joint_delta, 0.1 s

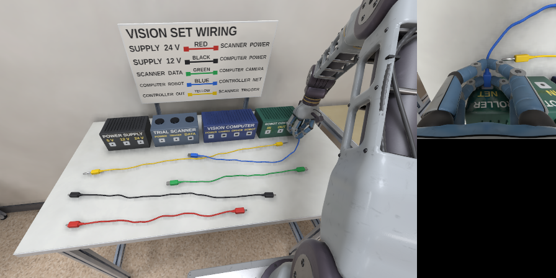R joints 28 44 90 -1 50 -118, 816 -284 888, -7 2 -100, -2 100 2, 0, tips 18 -4 146, 18 6 146, -18 14 146, -18 -11 146. Torso joints 416. Base. Head -7 43. Camera 292 180 1392, 73 -9 -68, -12 -99 0

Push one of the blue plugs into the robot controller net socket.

R500501498500501499500t500491498i500504498m500498498r500500498 B500500500 E500500
